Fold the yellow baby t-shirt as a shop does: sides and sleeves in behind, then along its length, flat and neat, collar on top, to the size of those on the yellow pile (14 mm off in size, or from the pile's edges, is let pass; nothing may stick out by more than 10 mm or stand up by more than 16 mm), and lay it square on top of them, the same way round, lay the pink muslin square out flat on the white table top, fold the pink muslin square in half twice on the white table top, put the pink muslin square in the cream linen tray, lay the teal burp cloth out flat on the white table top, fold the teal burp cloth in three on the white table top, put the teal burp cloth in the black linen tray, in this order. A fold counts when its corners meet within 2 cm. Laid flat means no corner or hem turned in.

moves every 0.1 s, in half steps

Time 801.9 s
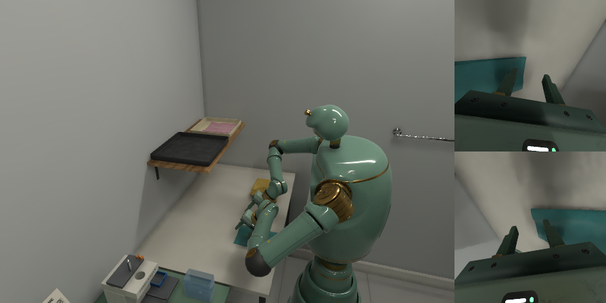C526 R522734542440580507576560475052e564670608 L510734512449581530425441531052e520689423

L504500498506494502500
hold
hold
hold
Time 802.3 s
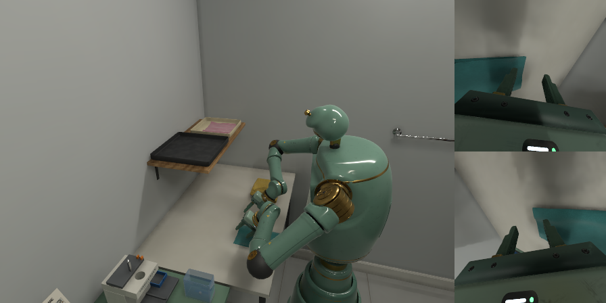C526 R521733542439579507575561476052e564670608 L510734511447579531425439526052e521689423

B497500500
B487500500
B474500500
B461501500
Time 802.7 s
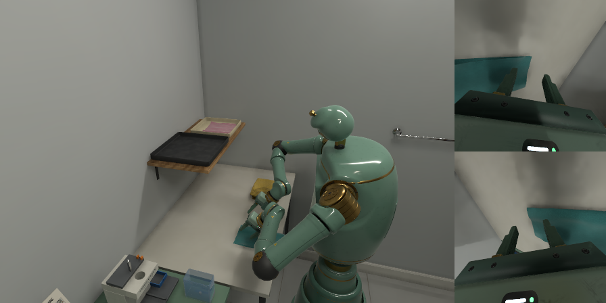C526 R528734540439579506576561476052e570670606 L517734509447579531425440526052e527689421

B451501499
L504498498 B443501499
B438500500
B437500500
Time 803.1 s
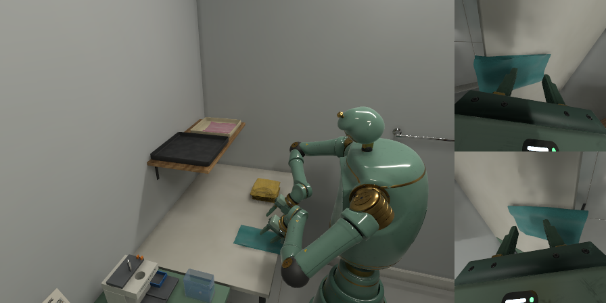C526 R552733532439579507575561476052e592670599 L541734501447579532425439526052e549689414

B440501499
B445501499
B453501500
B465500500
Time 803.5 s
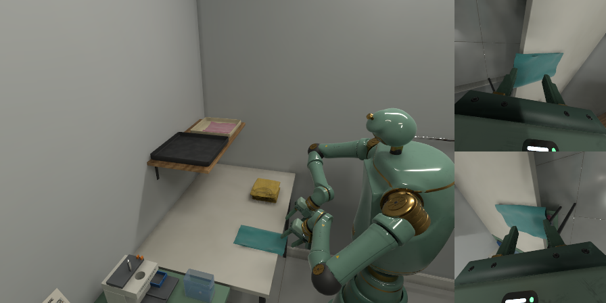C526 R571733526438578507575561476052e614670591 L560733495447579532425439526052e571689406

B478500500
hold
hold
R497502501
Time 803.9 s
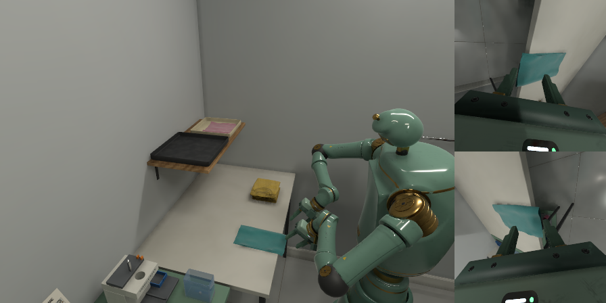C526 R576733524439579507575561476052e620670590 L565734493447579532425439526052e576690405

hold
hold
hold
hold
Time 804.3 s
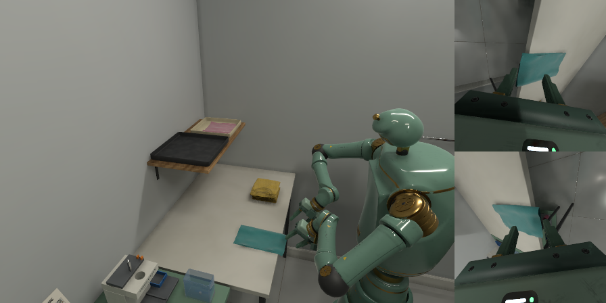C526 R576734524439579507575561476052e620670590 L565734494447579532425439526052e576689405

R501504498501500506500 L502504501502500504500
R502508497502500508500 L504508500503500509500
R500512496502498511500 L504514500504500512500
R500514496503498514500 L504514500504500512500
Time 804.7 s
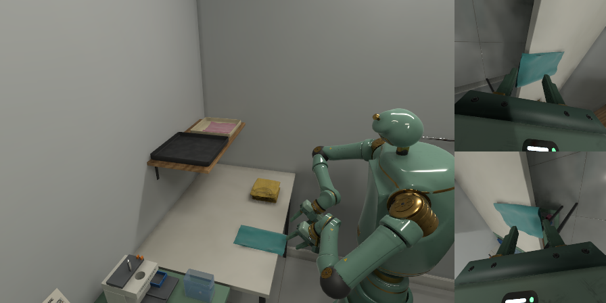C526 R576736524434574507572566477052e620673589 L566736494442574534429434524052e577691405

R500516496505498515500 L504516500506500513500
R502518497505498515500 L504516500506502516500
R500516496505500518500 L504518500505502518500
R503516495504500519500 L506518502505500518500
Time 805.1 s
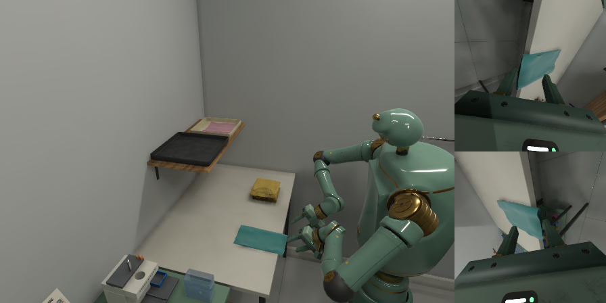C526 R576739523425566509563575480052e621679587 L567740494434566537437425522052e580695404

R502518494504498519500 L506518502508500517500
R502518494504498517500 L506518502508500517500
R500516496504498517500 L503516502506500516500
R500516496504498517503 L502516504505502515503
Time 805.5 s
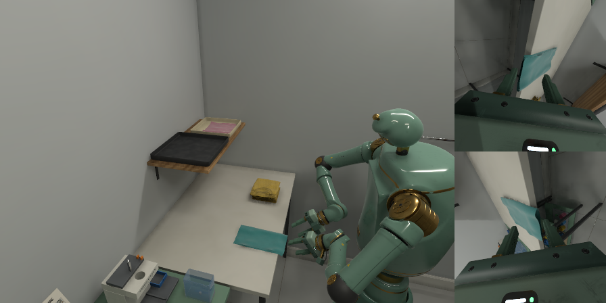C526 R576743522417555510553583483052e623685584 L567744495427556540447417518052e584699404

R497516498505500515500e501518484 L498516506506502516500
R494514498506500516496 L498516506506500516497
R492516497505500518500 L495516504505500518500
R491516499505500518500 L494514506505500518500
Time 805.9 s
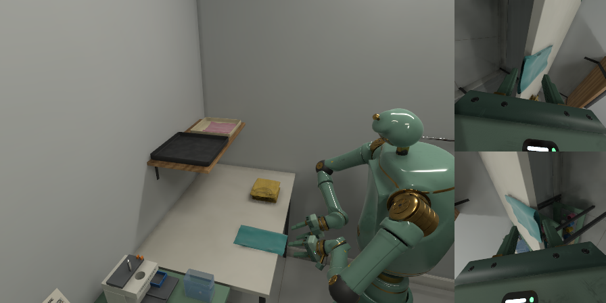C526 R574747521411544512543589486050e624690580 L566747496421544542458411515050e586701406

R488514500505500515500 L492514509505500515500
R487514499503500514500 L492514509503500514500
R488514500502500511500 L491512506502500511500
R489512502503498507500 L490510505503500507500
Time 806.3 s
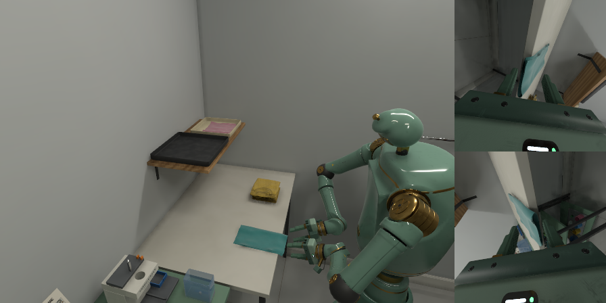C526 R572750521407535513534593489050e625693577 L564750497417536543466407512050e588704409

R486508503 L487508506
R483508504502500501496 L484508506502500501495e490494512
R480508506 L481508507
R477506506e487490494 L478508508
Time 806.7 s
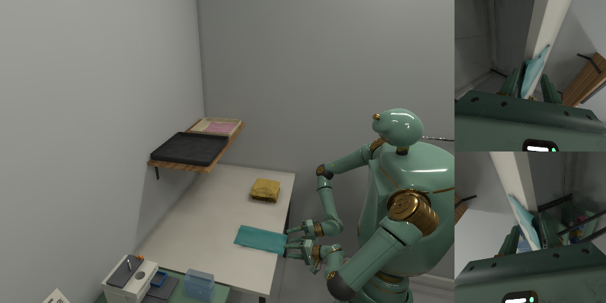C526 R568752522407534513533594490046e623693575 L561752499417534544467406511045e586703411

R477506506 L476506508
R477506506 L476504508
R477504506 L477506506
R480504506 L478504508
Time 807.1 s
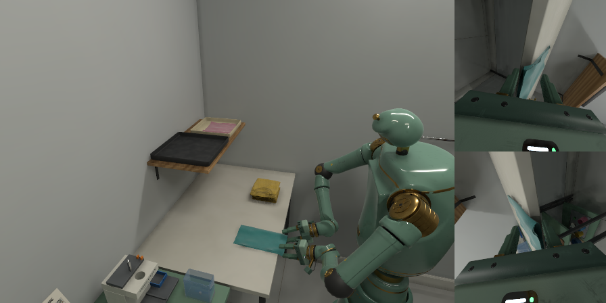C526 R562753524407534513533594490046e621691574 L555754501417535543467406511045e585702413

R485504505 L484502506
R488502504 L488502504
hold
R498500499 L497500501
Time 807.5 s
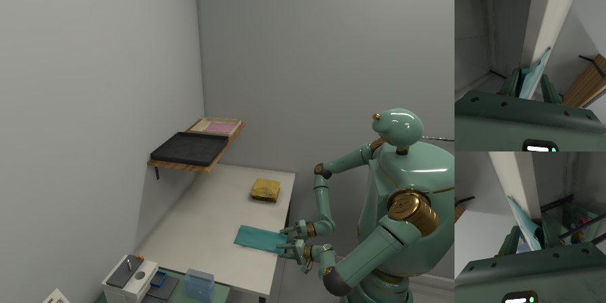C526 R560754524407534513533594490046e620690574 L553754502417535544467406511045e584701414

hold
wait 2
R503498499500500500496 L503498499500500500497
R504496500 L504496498500500500506
R504496500500500500496 L506496499499500502506
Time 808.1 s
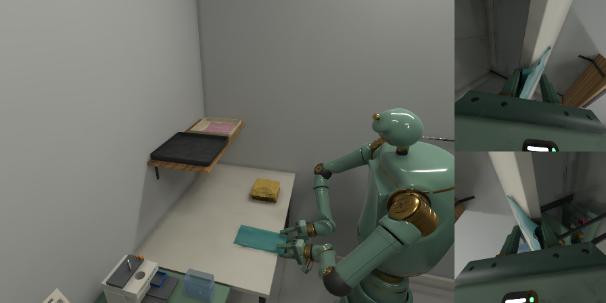C526 R561754524407535513533594490042e620691574 L553754501417535544467406511041e584701414

R504494498499500502496 L506496499499500502506
R504494498499500502496e496496500 L506496499500500500507
R506496499500500500496 L503496499500500500506
R503496499500500500496 L503496499
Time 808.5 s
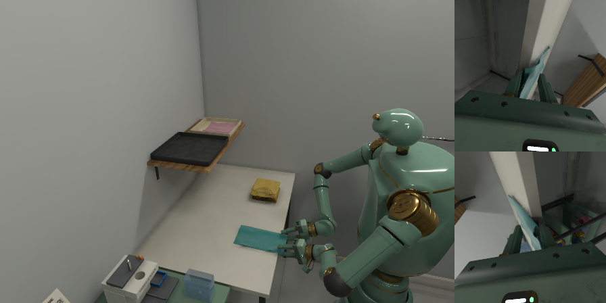C526 R561753524407534513533594490034e620690574 L554753501417535543467406512033e584702413

R503496499500500500496 L502496501500500500496
R503496499500500500497 L503498499
hold
L503498499
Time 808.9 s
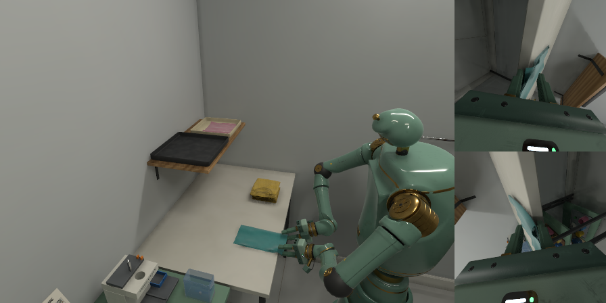C526 R562752524407534513533594490029e620690574 L554753501417535543467406512029e584702413

R500498500500500500497 L500498500500500500496
L500498500
R500498500500500500496 L500498500500500500497
hold
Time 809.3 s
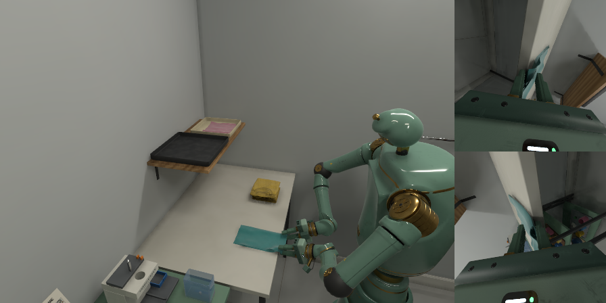C526 R562752524407534513533594490022e620690574 L554753501417535543467406512022e584702413

R500500500500500500497 L500498500500500500497
L499498502
R497498501 L497500501
hold
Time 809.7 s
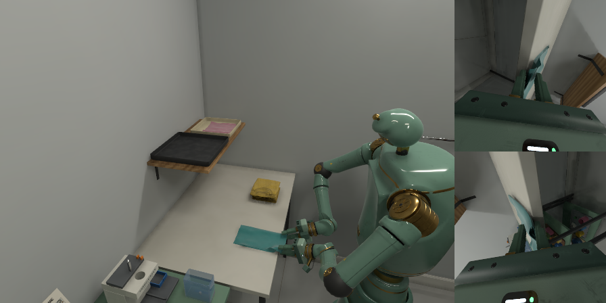C526 R562752524407534513533594490019e620690575 L554753501417535543467406512019e584702413

hold
R503500499500500500497 L500498500500500500496
R500500500500500500507
R500500500500500500496 L500498500500500500496
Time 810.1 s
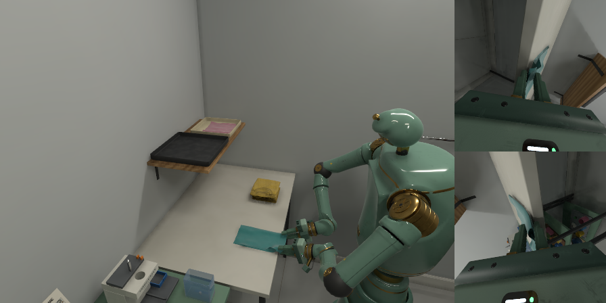C526 R561752524407534513533594490016e620690575 L554753501417535543467406512015e584702413

R500500500 L500500500
R500502500500500500496 L500502500500500500497
R500504500500500500497 L502504501
R500504500500500500497 L502504501500500500497
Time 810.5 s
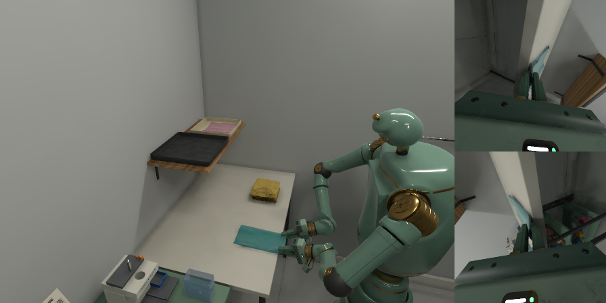C526 R561752524407534513533594490009e620690574 L554753501417535543467406512007e584702414

L500504500
R503504499500500500497 L501504498500500500503
hold
hold
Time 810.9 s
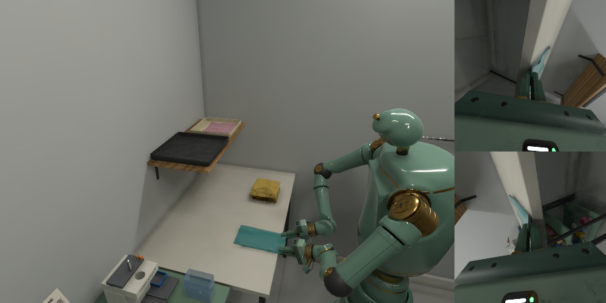C526 R561753524407533513532594490004e620690574 L554754501417535543467406512004e584702414

hold
L500498500500500500497
R503504499498500496506 L500500500
hold
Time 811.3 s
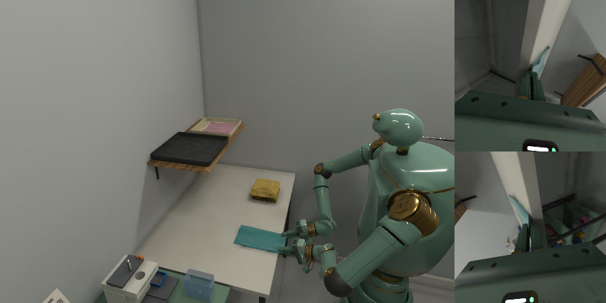C526 R561753524407533513532594490005e620690574 L554753501417534543468406512003e584702414

L502502501498500499506
hold
hold
L501502498
hold
hold
L500500500
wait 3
